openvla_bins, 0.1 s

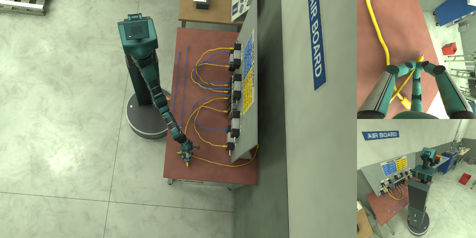R 65 303 2101, 5 91 40, -82 27 -50, 1, tips 0 -9 154, 5 3 151, -10 6 154. Base. Camera 2122, 3 -30 -95

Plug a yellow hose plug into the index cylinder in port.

130 123 119 126 127 123 0 128 128 128 128 128 128 128 128 128 128 128 128
